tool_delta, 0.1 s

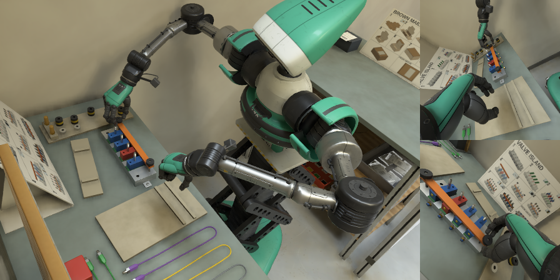R -190 869 977, 0 100 0, -63 0 -77, 30, tips 15 25 125, 24 69 125, 6 69 125, -10 40 66, -21 40 59. L 33 789 650, -2 100 0, 72 1 -69, 34, tips 15 -23 124, 23 -71 125, 6 -71 125, -10 -40 66, -21 -39 60. Base. Camera 1801, 11 68 72, 99 -16 0

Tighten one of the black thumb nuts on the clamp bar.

R500501500499500496499t500499500i500500500m500500500r500500500l499500500 L500500500t500500500i500500500r500500500l499500499 B500500500
